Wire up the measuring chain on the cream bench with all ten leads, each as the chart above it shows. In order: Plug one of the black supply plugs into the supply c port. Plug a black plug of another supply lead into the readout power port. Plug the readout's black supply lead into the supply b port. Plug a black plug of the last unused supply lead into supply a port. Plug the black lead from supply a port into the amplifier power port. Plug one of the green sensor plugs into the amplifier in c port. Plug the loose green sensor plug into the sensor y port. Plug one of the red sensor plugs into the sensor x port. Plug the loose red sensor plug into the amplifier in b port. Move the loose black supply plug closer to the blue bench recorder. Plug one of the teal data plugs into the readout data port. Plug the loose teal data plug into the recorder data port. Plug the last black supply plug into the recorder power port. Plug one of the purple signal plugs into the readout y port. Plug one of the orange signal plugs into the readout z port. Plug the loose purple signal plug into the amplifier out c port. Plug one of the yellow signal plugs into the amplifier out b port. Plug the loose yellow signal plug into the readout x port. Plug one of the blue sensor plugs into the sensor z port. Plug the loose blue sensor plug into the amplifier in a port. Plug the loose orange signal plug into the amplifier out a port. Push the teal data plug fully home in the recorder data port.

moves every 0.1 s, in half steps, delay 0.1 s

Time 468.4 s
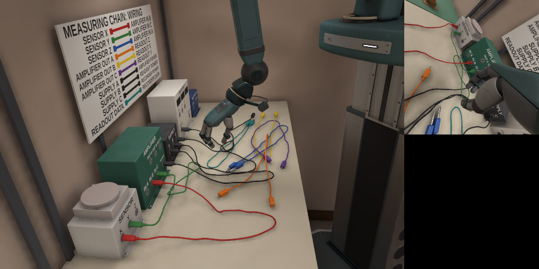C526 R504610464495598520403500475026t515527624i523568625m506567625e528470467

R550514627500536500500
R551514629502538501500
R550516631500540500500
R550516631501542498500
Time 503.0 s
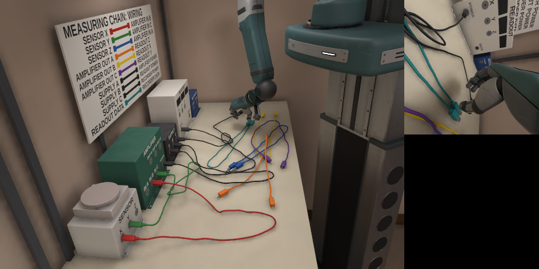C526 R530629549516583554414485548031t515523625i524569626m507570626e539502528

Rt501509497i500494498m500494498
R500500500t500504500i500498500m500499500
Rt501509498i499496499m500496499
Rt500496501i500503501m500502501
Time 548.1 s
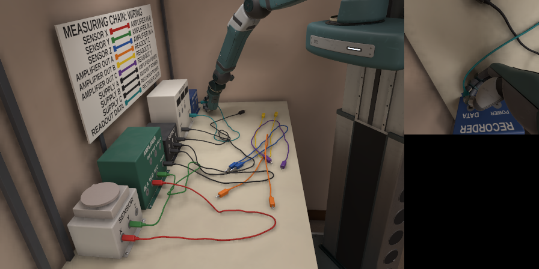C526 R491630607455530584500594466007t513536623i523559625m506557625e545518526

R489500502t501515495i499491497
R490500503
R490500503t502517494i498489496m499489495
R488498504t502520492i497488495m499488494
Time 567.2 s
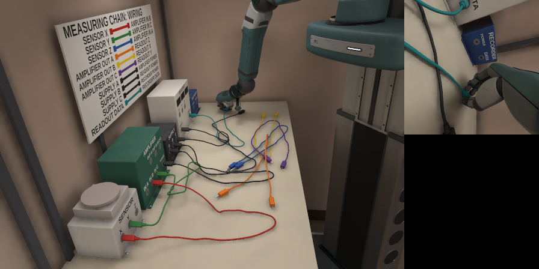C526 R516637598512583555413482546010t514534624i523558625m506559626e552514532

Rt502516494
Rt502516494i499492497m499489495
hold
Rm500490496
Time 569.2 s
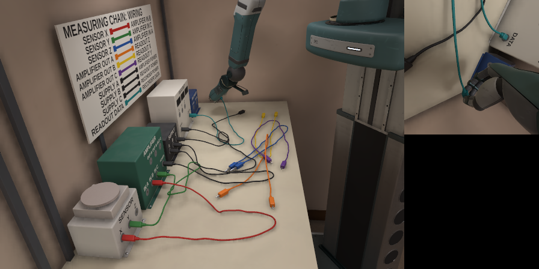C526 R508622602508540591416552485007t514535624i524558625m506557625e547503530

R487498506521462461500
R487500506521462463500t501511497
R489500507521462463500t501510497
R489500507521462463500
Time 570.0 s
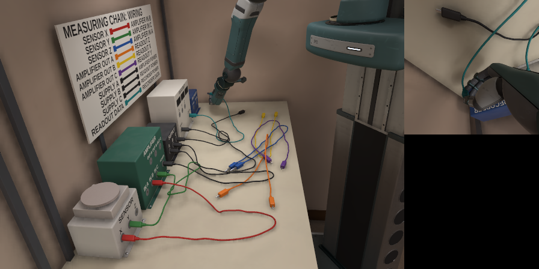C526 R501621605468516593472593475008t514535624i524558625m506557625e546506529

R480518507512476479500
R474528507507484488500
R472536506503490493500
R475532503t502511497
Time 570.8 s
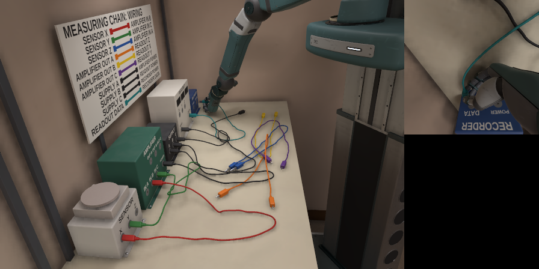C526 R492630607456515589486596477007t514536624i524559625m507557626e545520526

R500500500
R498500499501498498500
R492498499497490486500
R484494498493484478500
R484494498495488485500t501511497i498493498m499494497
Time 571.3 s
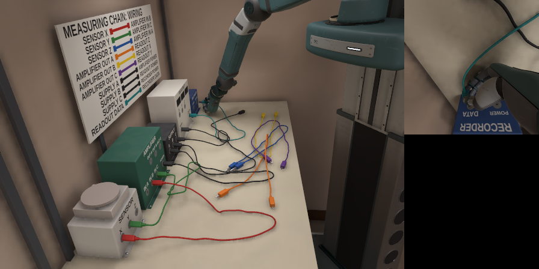C526 R491630606453519586494597475007t514536624i524559625m507557626e545519526

R487498499t501510497i498494498
R490500503
R493500502
R494500500
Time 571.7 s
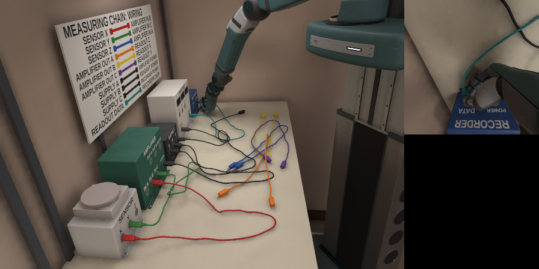C526 R488630606451522584499596473007t514535624i523559625m506557625e544520526

R491500501
Rt502512496i499492497
Rt501514495m500493496
Rt501515494i499490496
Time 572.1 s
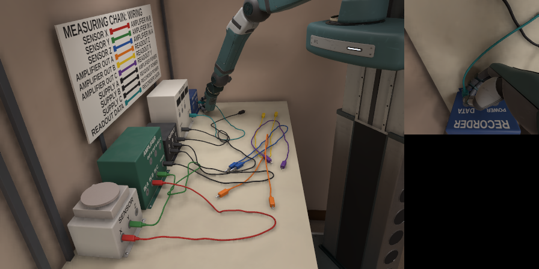C526 R487630606451523584499596473007t514536624i523559625m506557625e544521525

hold
Rt501515495m499492496
hold
R497498503502498501500t501519493i498489496m499490495
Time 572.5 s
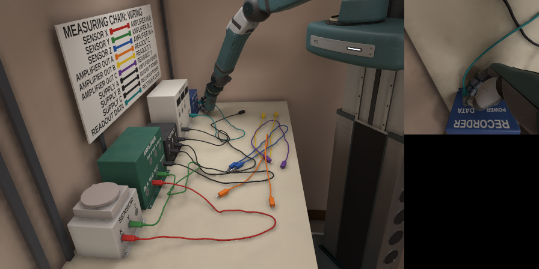C526 R487630606451523584499596473007t514536624i524559625m507557625e544521525

R495500502506496500500t503530486i497483493m498485492
R494502504510494502500t504533484i496482492m498483491
R492502505512494502500i496481492
R488500508512494502500m500482490
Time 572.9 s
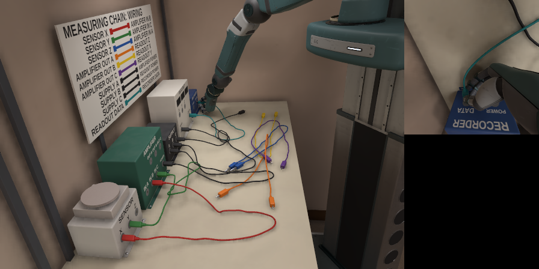C526 R487630607448517584499598479006t515537623i524559625m504557625e544523525

R483496511
R481498512502498501500t501528487i493481492m501497499
R475498514t499524489i493484493m501503502
R476500512t499519492i494484494m500504503
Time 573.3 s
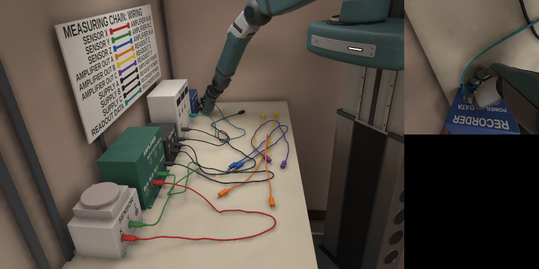C526 R484629608446514583498598482000t516540622i525562626m505542618e544525524

R485502505t499514495i496485495m500505503
R493502502t498511496i497486495m500505503
R503504497
R513506494t498510497m501506504
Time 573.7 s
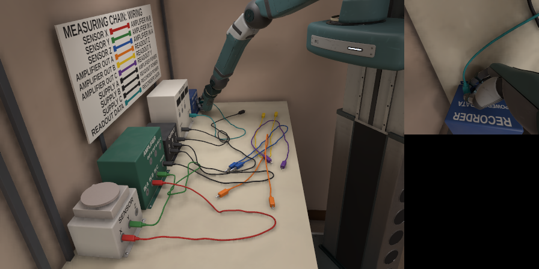C526 R483629609446514583498598482000t516540623i525562626m505543618e544526524

R513506494t498509497i497484494
Rt498512496i496482494m501505504
Rt498511496i497486495
Rt498510497i498487496m501507505
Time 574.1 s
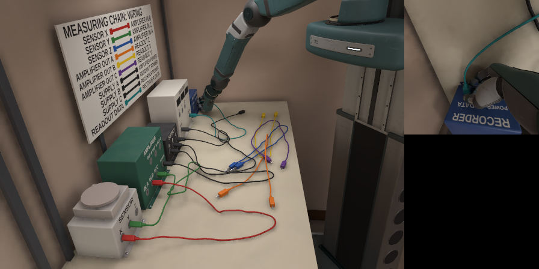C526 R484629608446514583498598482000t516539623i524562626m505542618e544525524

R508504497t497508497i498488496m501508505
Rt498505498i499491497m501506503
R503502499t499502499i499497499m500501500
R500500500498502499500t500499500i500501500
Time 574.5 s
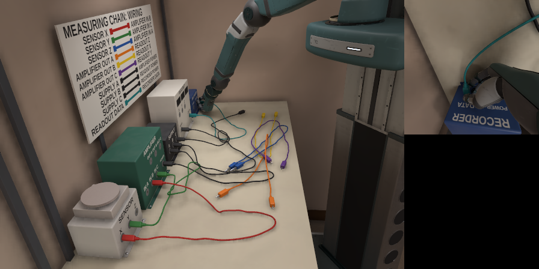C526 R484629608446514583498598482000t516538624i525562626m505542618e544524524

R504500500485510499500t500497500i499503500m500504501
R509500499471518498500t500494500i499505500m501508502
R506496502463526497500t499490500i499506499m501516505
R500494504461530496500i500501499m501521507
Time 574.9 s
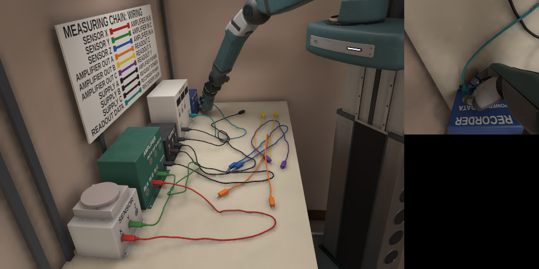C526 R485630608457530585496594465010t516532624i524567626m506547617e544522525

R499496504464528495500t499496500m501525508
R500500506470524495500t500505501i500494500m501511509
R500500506482516495500i500494500m500501503
Ri500494500m500494500
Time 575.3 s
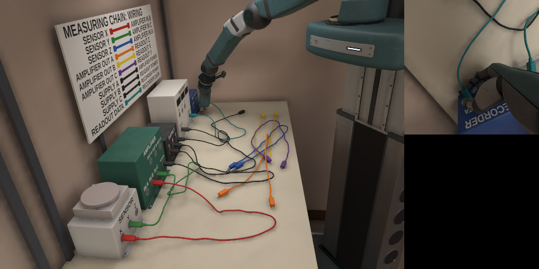C526 R486630609473549583491584447017t515532625i524563626m507564627e545528524

Rt500506500i500494500
Rt501509497i499495498m500494497
Rt502523491i498490496m499487494
Rt505535483i497484493m499482491
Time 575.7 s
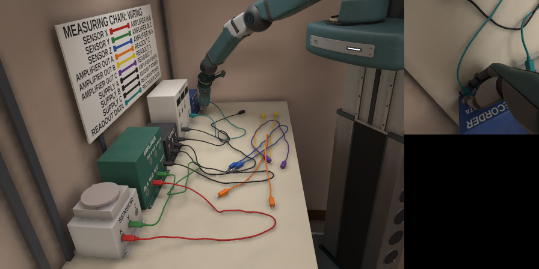C526 R486630609473549583491584447012t515534624i524560625m507562626e545528523

R501500498500500500500t505536482i497483493m499481491
Ri497482492m498480490
R501500498
Rt505535481
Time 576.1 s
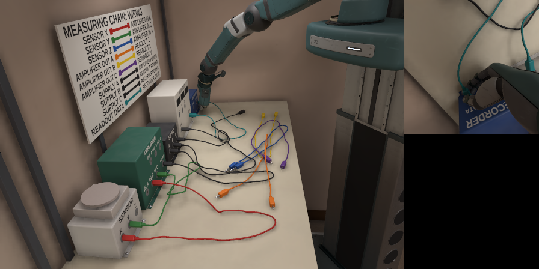C526 R486630608473549583491584447009t514536624i523560625m504561625e545528524

Rm501482491
R499500502
hold
hold
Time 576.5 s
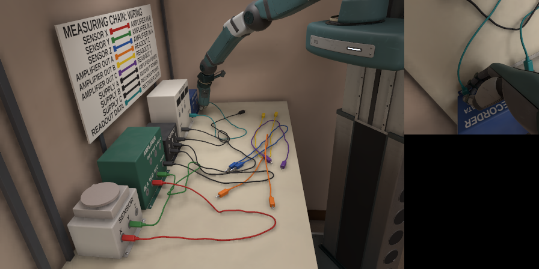C526 R485629608472549583491584447007t516537623i524560625m508559624e544527523

R503504503508492501500
R503506503515486501500t504534482i496481491m497484493
R500502504504494500500
R493496506493502497500
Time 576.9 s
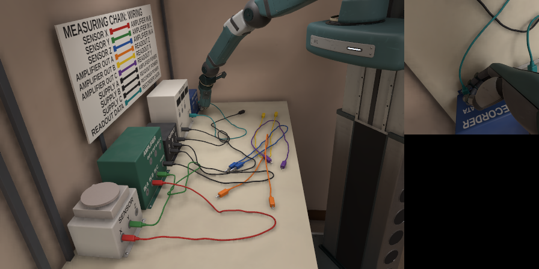C526 R486630608468545583494587451007t515538623i523561625m505559624e544525524

R486494510493504497500
R481494510t505532483i497479491
R478492513
R475492514i498479492m502483492
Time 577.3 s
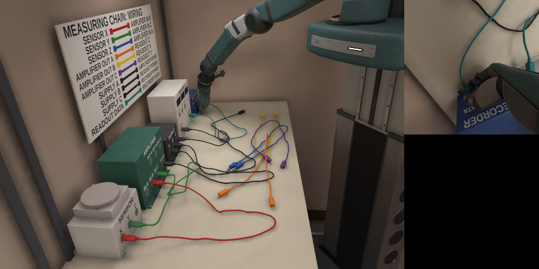C526 R485630608470549582495585447007t518540622i521563626m503559624e545532522

R476492512
R485494511
R498496510
R509498505
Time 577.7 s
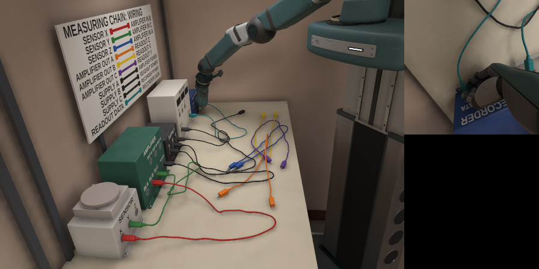C526 R483629608469549582495585448006t523540622i526564626m509560624e545534521

R509498504
hold
R507500505
R506502507t500531484i495479492m496482491
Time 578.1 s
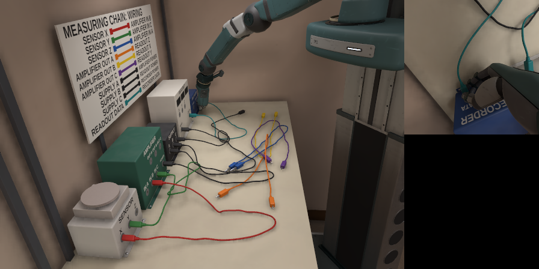C526 R484629608469548582494585448007t520540622i525563626m509560625e544529523

hold
R504502506
hold
Rt501525489i497484494m497486494
R503500503500500500500t500509497i499495498m499495498
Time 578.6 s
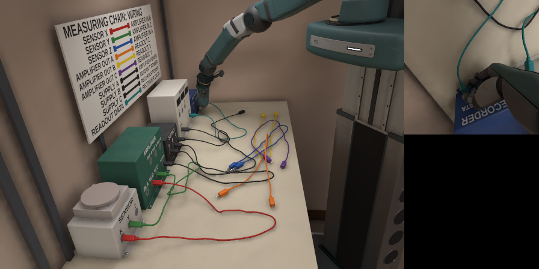C526 R484629608469548582494585448007t519539623i524563626m508560625e544529523

R502500501t500499500i500501500m501501500
R504502501497506501500t501497500i500503500m501503500
R507504503495510502500t500495500i500504500m501505500
R507502505496508500500t498493500i500503499m500506500
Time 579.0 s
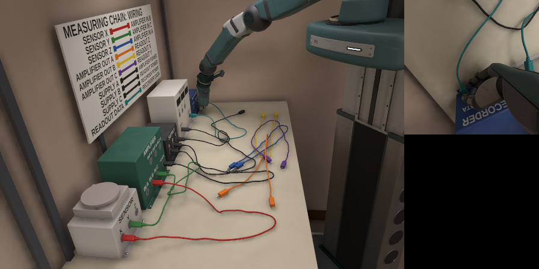C526 R485629608472549583492585447014t519535623i524566626m508563625e544528523

Rt497492501i500500499m499505501
R500500500t497493501i500498499m498501500
Rt497501501i500494499m498496500
Rt499504501i500495500m499495500
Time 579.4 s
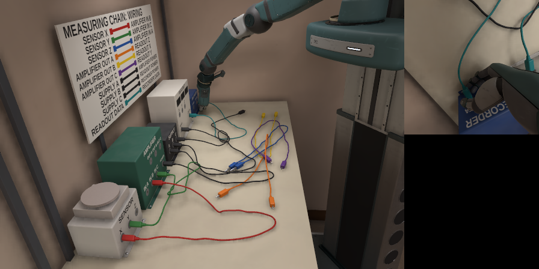C526 R485630608473550582491584446022t516528624i524565625m506565625e545529523

Ri500496500
Rt500505500i500501500m500496500
Rt500505500i500501500m500501500
Rt500507498i499496499m500497499
Rt502520493i498489497m500490496
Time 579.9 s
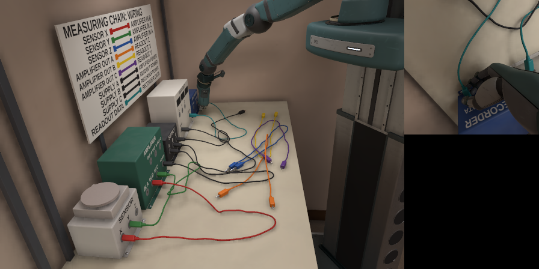C526 R485630608473550582491584446014t515534625i524563625m506563625e545529523

Rt504531485i497482494m499483492
Rt505534482i497481493m499482491
Rt505534482i497481492m499482491
Rm499484493
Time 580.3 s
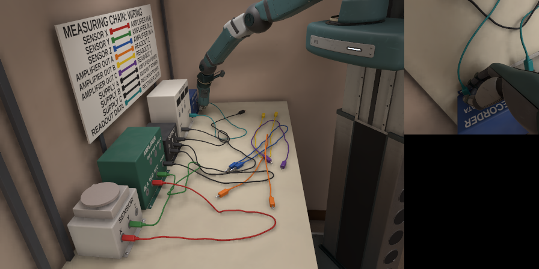C526 R485630608472550582491584447008t516537623i524561625m507559624e544529523

hold
Rt504532483
R501502503502500501500
R506504502512490502500
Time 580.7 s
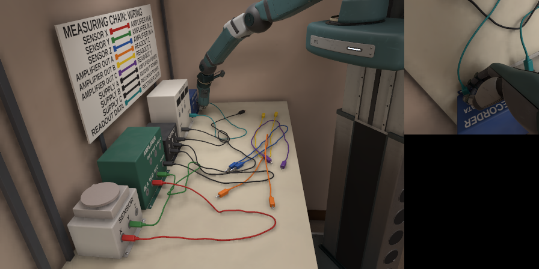C526 R485630608472549583491584447008t515537623i524561625m506559624e544528523

R513506501524480505500
R511504500520484503500
R504498501506496500500
R496496505498500499500
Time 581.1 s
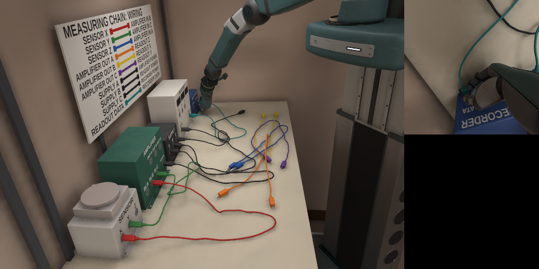C526 R486630608463538585494590457007t515538623i524561625m506559624e544523525

R489494507
R483494511
R481494512
R480494514
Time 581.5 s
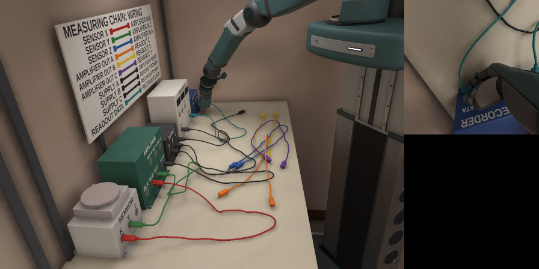C526 R485630608463540584495589455007t517539623i524562625m507559624e544526524

R482494513
R493494508
R503498503
R503498503
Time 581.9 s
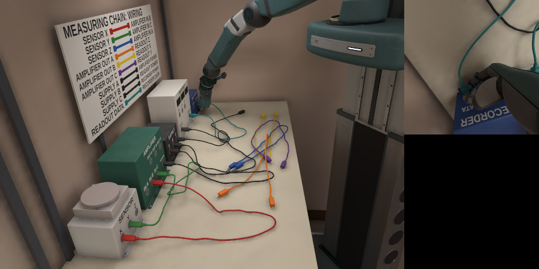C526 R485630608463539584495590456007t517539623i525562625m506559624e544524524

R503498503
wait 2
R500500500t502520491i498488496m499490495
R500500500498500499500t500503499i500498499m500498499
R500498500488510498500t500498500i500502500m500502500
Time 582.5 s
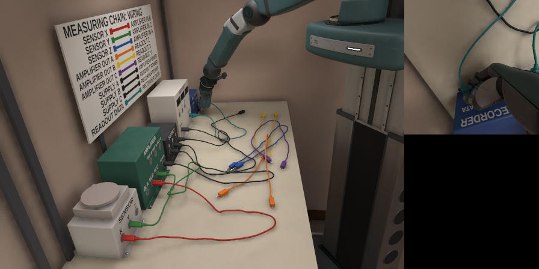C526 R485630608463539584495590456007t516539623i525562626m506560625e544524524

R501498503477522498500t499503500i498496499m500499500
R501500503484518498500t501518494i497488496m500492497
Rt504531486i497481494m499486494
R502502501498502499500t506535481i497480492m499484492
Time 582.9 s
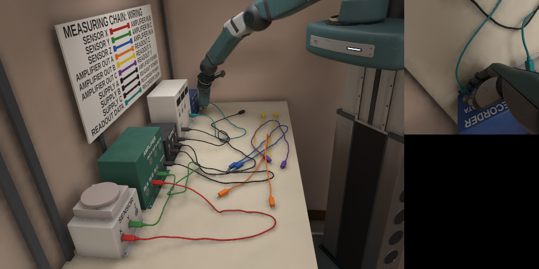C526 R485629608472549583491584447008t515538623i524563626m506560624e544528523

Rt506534482m499483492
R502502501
Ri496480492
hold
